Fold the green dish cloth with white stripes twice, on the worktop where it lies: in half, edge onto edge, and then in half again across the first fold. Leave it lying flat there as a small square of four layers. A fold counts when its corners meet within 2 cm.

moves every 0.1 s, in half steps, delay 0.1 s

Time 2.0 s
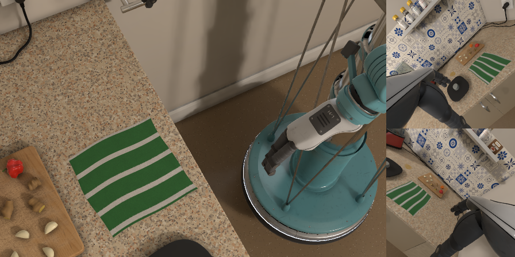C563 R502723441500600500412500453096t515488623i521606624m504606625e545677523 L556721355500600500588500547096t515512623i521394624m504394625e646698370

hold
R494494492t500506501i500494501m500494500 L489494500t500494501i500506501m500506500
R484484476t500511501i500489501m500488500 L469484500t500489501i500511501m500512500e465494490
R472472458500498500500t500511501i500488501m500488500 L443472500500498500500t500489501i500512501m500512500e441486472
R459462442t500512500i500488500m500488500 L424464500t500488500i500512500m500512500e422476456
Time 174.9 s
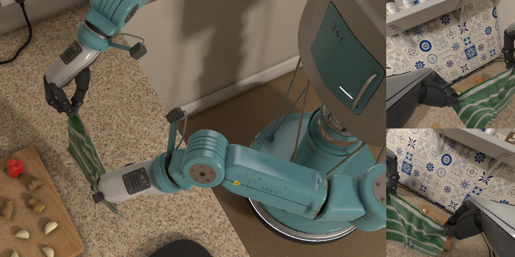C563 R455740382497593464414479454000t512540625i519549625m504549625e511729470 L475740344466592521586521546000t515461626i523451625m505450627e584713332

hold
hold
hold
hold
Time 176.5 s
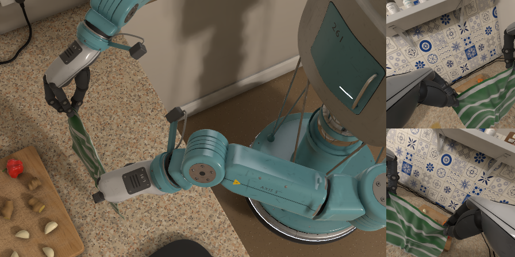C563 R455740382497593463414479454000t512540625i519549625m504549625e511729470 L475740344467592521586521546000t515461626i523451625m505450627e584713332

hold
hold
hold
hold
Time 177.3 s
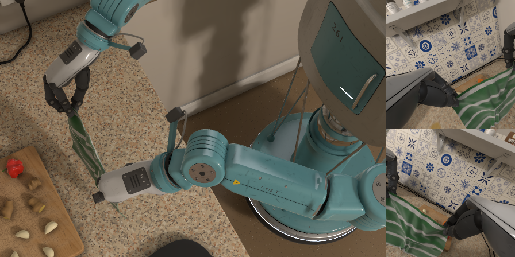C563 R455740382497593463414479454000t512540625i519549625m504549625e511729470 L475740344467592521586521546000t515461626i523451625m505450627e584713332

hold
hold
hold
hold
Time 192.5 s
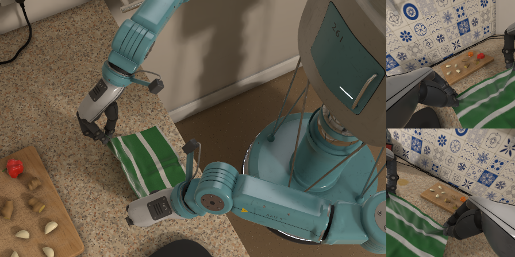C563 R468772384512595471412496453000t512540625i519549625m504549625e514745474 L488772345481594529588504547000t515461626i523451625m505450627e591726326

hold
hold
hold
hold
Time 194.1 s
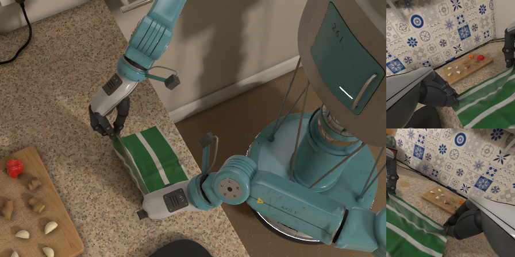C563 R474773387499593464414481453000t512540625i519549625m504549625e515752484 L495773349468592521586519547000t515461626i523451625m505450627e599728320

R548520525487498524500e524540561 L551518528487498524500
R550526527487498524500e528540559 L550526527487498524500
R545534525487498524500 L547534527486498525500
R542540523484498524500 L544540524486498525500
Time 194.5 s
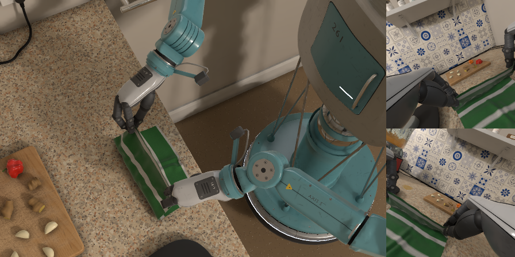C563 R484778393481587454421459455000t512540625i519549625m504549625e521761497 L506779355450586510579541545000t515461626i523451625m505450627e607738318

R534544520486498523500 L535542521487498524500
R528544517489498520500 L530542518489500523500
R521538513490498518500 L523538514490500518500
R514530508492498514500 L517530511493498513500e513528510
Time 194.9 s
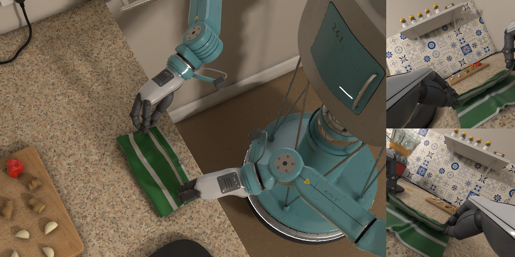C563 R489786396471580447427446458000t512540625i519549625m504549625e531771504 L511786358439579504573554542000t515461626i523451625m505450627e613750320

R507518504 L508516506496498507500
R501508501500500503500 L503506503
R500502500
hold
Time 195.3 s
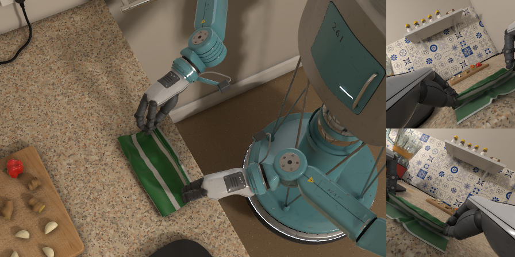C563 R490788397468578446430443458000t512540625i519549625m504549625e533772505 L512788359436577502570557542000t514461626i523451625m505450627e614752320

hold
hold
hold
hold
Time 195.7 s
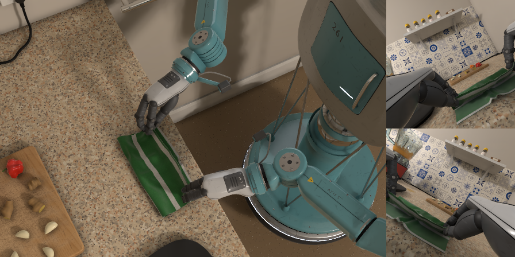C563 R490788397469578446430443458000t512540625i519549625m504549625e533772505 L512788359436577502571557542000t514461626i523451625m505450627e614751320

hold
hold
hold
hold
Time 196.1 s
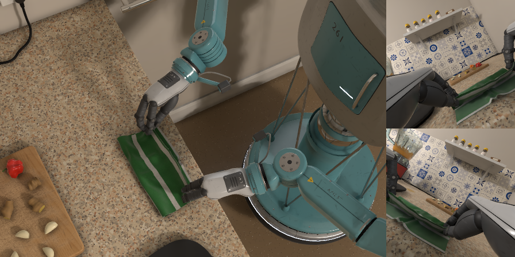C563 R490788397469578446429443458000t512540625i519549625m504549625e533772505 L512788359436577502571557542000t514461626i523451625m505450627e614751320

hold
hold
hold
hold
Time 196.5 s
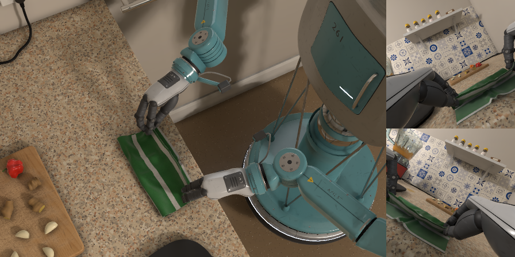C563 R490788397469578446429443458000t512540625i519549625m504549625e533772505 L512788359436577502571557542000t514461626i523451625m505450627e614751320

hold
hold
hold
hold
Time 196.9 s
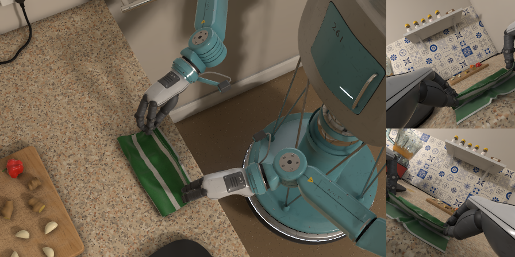C563 R490788397469578446429443458000t512540625i519549625m504549625e533772505 L512788359436577502571557542000t514461626i523451625m505450627e614751320

hold
hold
hold
hold
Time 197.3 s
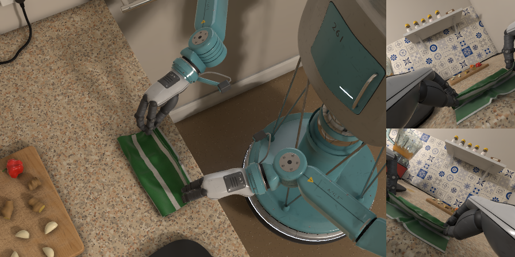C563 R490788397469578446429443458000t512540625i519549625m504549625e533772505 L512788359436577502571557542000t514461626i523451625m505450627e614751320

hold
hold
hold
hold
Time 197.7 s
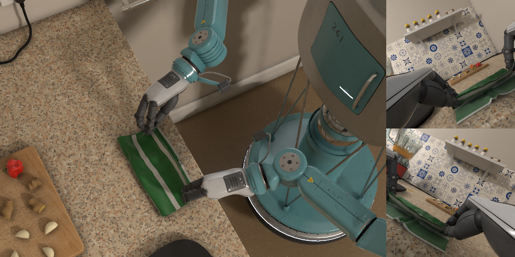C563 R490788397469578446429443458000t512540625i519549625m504549625e533772505 L512788359436577502571557542000t514461626i523451625m505450627e614751320

hold
hold
hold
hold
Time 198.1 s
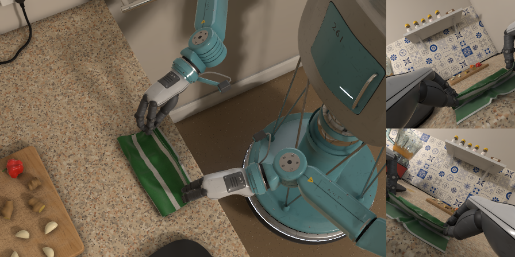C563 R490788397469578446429443458000t512540625i519549625m504549625e533772505 L512788359436577502571557542000t514461626i523451625m505450627e614751320

hold
hold
hold
hold
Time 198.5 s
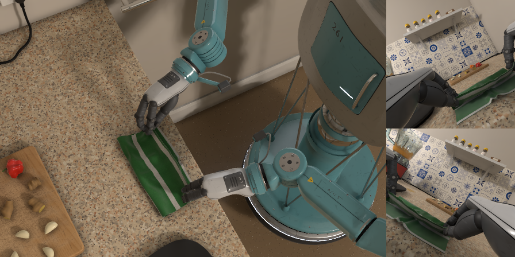C563 R490788397469578446429443458000t512540625i519549625m504549625e533772505 L512788359436577502571557542000t515461626i523451625m505450627e614751320

hold
hold
hold
hold
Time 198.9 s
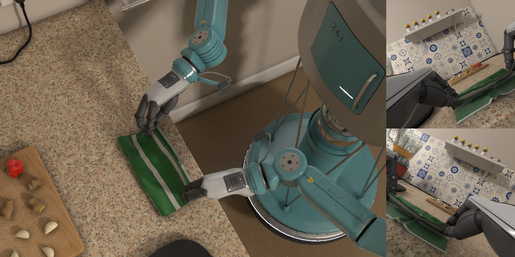C563 R490788397469578446429443458000t512540625i519549625m504549625e533772505 L512788359436577502571557542000t515461626i523451625m505450627e614751320

hold
hold
R504506501 L503508500
R506512503 L504514501
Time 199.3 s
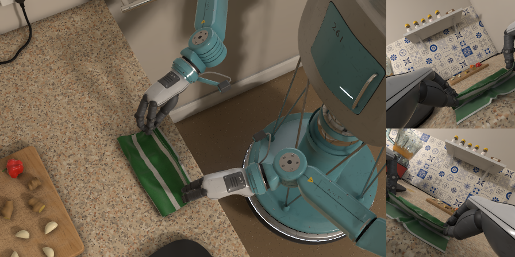C563 R490788397469578446429443458000t512540625i519549625m504549625e534773505 L512788359436577502571557542000t515461626i523451625m505450627e614752321

R507514504 L506514503
R506512503 L506510503
L504506501
L501504501
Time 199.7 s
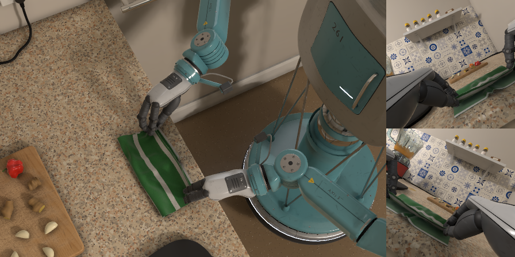C563 R491791397468578446429443458000t512540625i519549625m504549625e535774506 L513790360436577502571557542000t515461626i523451625m505450627e615753321

hold
hold
hold
L500498500
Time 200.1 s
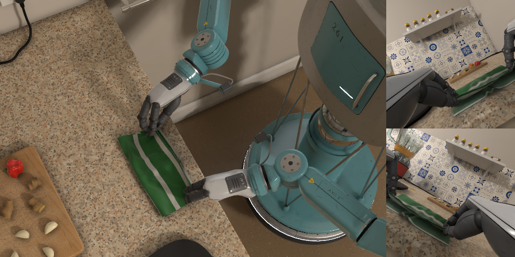C563 R491791397469578446429443458000t512540625i519549625m504549625e535774506 L513791360436577502571557542000t515461626i523451625m505450627e615753321

R501498501t504513495i501494497m500499498 L501496501t502483494i498506497m500504496
R503496503t503500498i502508501m500508499 L504494501t501498498i499494501m499493499
R506494503t503502499i502503500m500503500 L506494503i499497501m499501499
R510494504t503495500i501508500m500508501 L508494503t501501498i499493500m500496499
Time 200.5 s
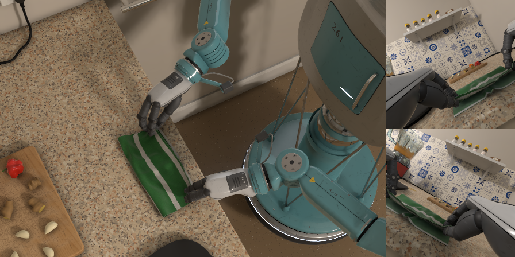C563 R492790398469578446430443458000t514540624i521554626m504554624e535774506 L514790360436577502571557542000t514461625i522450626m504447626e615753321

R513492507m500504501 L513492504t502498499i499496500m500500499
R518488510501500496500t501489500i500510499m500508500e493492510 L520488508501500496500t502504499i499488500m500494500
R521482510504500493500t500497500i500503500m500502500 L523482511504500493500t501502500i500495499m500497500
R520472511507500487500t500494500i500506500m500506500 L520474511507500487500t500508500i500493499m500493500
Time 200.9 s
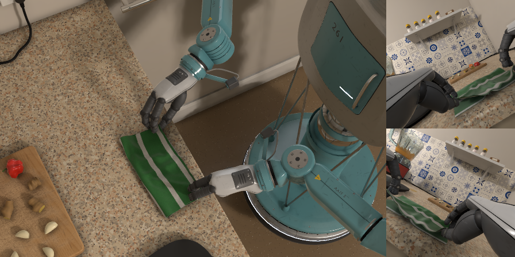C563 R495787400470579447428445458014t515532624i521561625m504560625e534772508 L518787362438579503572555543006t516463624i521440626m504443625e616752320

R517464508510500482500t500498500i500502500m500503500 L517464508510500482500t500503500i501500500m500497500e493462484
R508456506511500477500t500492500i500508500m500509500 L510456504511500477500t500508500i500495500m500492500e486452483
R504456501514500477500t500491500i500509500m500509500 L504456504513502476500t500511500i500491500m500489500e484452484
R503470500510500484500 L501472501510502484500t500512500i500489500m500489500
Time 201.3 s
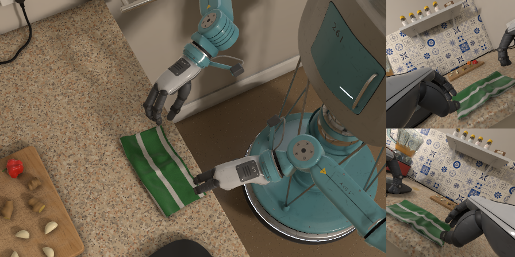C563 R498779401482587454421460454027t515526624i521568625m504568625e527766506 L520779364450586510579540546020t515470624i521436625m504435625e614744317

L500488500t500508500
hold
Li500499500
hold
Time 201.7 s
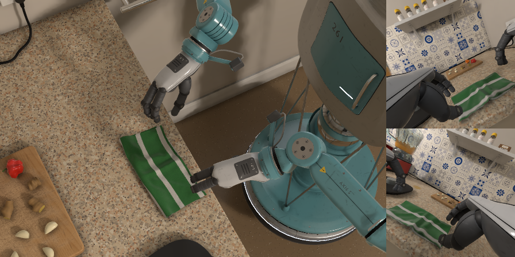C563 R499778401485588455420463453035t515522624i521572625m504572625e526765505 L521778364452587512580537547035t515478624i521428625m504428625e614742316

R497500497503498500500t500497500i500503500m500503500 L500500500499502499500t500503500i500497500m500496500
R490498493507492499500 L500498500497508494500t500503500
R483496486510484499500t500497500 L497496500494516492500m500497500
R479494482514478500500 L496494499491524489500
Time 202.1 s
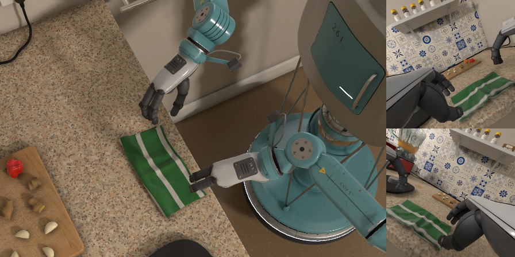C563 R496778399489591459424466445041t515519624i521575625m504575625e524763504 L520777364457589513585535539041t515481624i521425625m504425625e614740315

R479494479517476500500 L496492501490528487500
R479494479517474500500 L494494503490528487500
R482496479517472500500 L496496504490528487500
R483496480516472501500 L496496504487528487500
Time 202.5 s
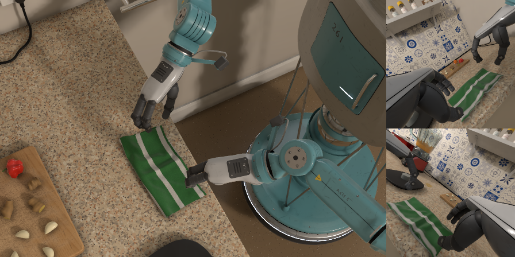C563 R493777396494595468435473430041t515519624i521575625m504575625e518755499 L520777365467594514593529521041t515481624i521425625m504425625e613733314

R486498480514472503500 L494496506486528489500e484460499
R487498479513470504500 L493498507486528492500
R489500480513470504500 L492498508486528492500
R489500480511470506500 L492500508486528492500
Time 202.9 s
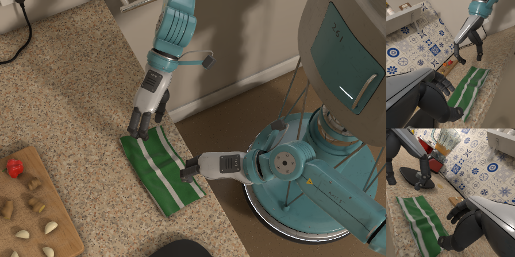C563 R490777392498597477452479415041t515519624i521575625m504575625e514749494 L519776366477597510597523498041t515481624i521425625m504425625e610726314

R490500482511470506500 L492500508484528493500
R491502480513470507500 L493502510483530494500
R494502480511468508500 L492502511482530496500
R494504480510468510500 L490502513483530497500
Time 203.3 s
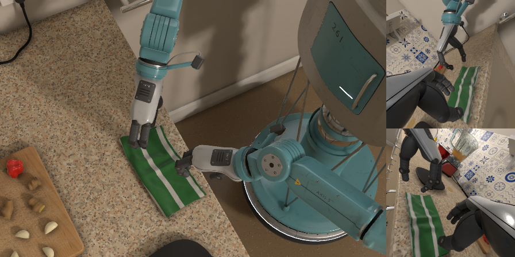C563 R489777388497599485473485405041t515519624i521575625m504575625e512745487 L517777368482598502595517475041t515481624i521425625m504425625e605721316

R494504480508468508500 L490504513483530497500
R496504479508468508500 L490506513482530499500e473474516
R497506480510468510500 L490506513483530500500
R497506480509468511500 L489506514483530500500
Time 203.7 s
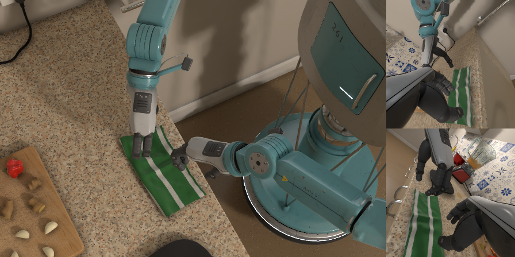C563 R488778383492599491500491400041t515519624i521575625m504575625e512742480 L515778370483598492586511450041t515481624i521425625m504425625e600716318

R499506479506468511500 L487506516483532503500
R500506480506468511500 L487508516483532503500
R501508479504468510500 L486510517483532503500
R503510477504468510500 L483510520484532504500
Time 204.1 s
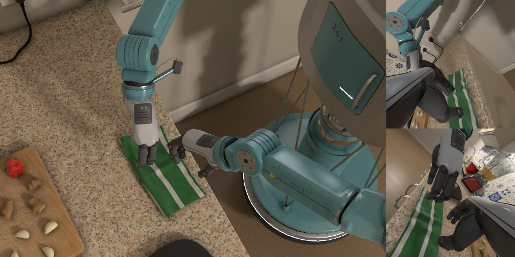C563 R488780379487599492524495403041t515519624i521575625m504575625e513740472 L512780373479596484572505431041t515481624i521425625m504425625e595714322

R506510475504466510500 L479512521486532506500
R507512473503466511500 L476514521487534507500
R508514472503470508500 L475514523490532504500
R511514475501476504500 L473514521494524503500
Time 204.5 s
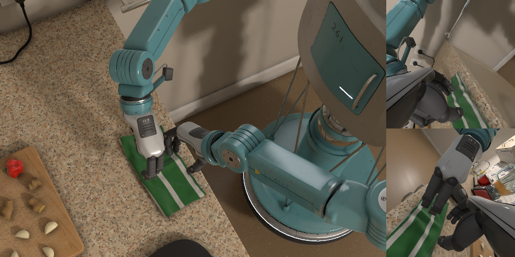C563 R489782374483598491544499410041t515519624i521575625m504575625e515739462 L507782377472594482556501417041t515481624i521425625m504425625e589715326

R511508480500484503500 L479510516497516500500e480506520
Le489502511
L496500501
hold
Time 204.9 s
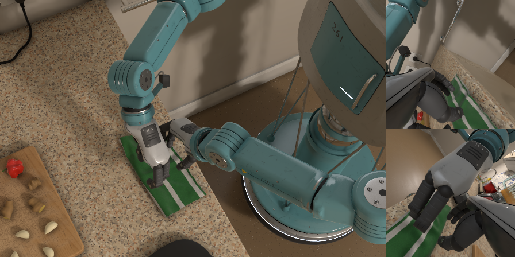C563 R490783371482598490550500414041t515519624i521575625m504575625e517738458 L504783379471594483550500413041t515481624i521425625m504425625e586717329

R499502499
hold
hold
R501516501497500500500 L503516500503500503500
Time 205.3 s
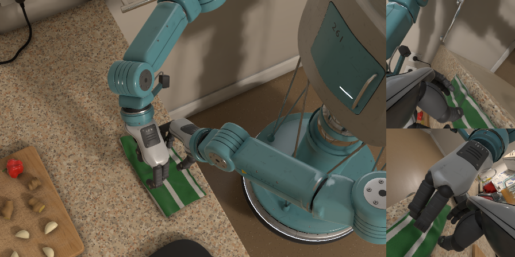C563 R490784371482598489550500413041t515519624i521575625m504575625e517738458 L504784379470594483550500413041t515481624i521425625m504425625e586717329

R501532504496500499500 L504534501507500504500
R501540504 L504540501507500504500
R503534503497500497500 L501534501506500503500
R503526503 L501524501
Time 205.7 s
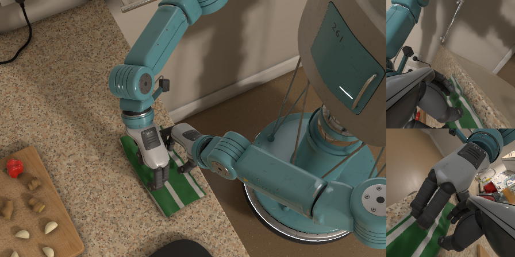C563 R491790372483598487550497414041t515519624i521575625m504575625e518743459 L505790380468594487550505414041t515481624i521425625m504425625e587722328

R500516500 L500516500
R499510499 L500510500
R500508500 L500508500
hold
